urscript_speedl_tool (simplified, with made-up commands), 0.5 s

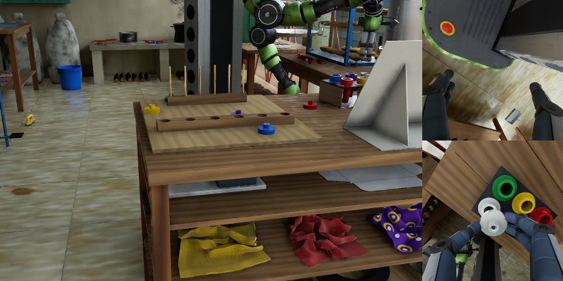R 560 221 1547, -1 100 0, -48 0 -87, 38, tips 0 -27 145, 12 28 146, -12 28 146. L 271 655 1980, -34 91 23, -76 -41 51, 126, tips 0 75 145, 12 -74 147, -12 -74 146. Base. Camera 1179, 0 33 94, 100 -1 0

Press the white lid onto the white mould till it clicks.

right: speedl(in_tool([0.000, -0.004, -0.001, 0.00, 0.00, 0.00]), a=5)
right: rq_move(209)
right: set_thumb([0.000, 0.000, 0.000])
right: set_index([0.000, 0.000, 0.000])
right: set_middle([0.000, 0.000, 0.000])
left: speedl(in_tool([0.000, 0.000, 0.000, 0.00, 0.00, 0.00]), a=5)
left: rq_move(0)
left: set_thumb([0.000, 0.000, 0.000])
left: set_index([0.000, 0.000, 0.000])
left: set_middle([0.000, 0.000, 0.000])
set_base([0.000, 0.000, 0.000])
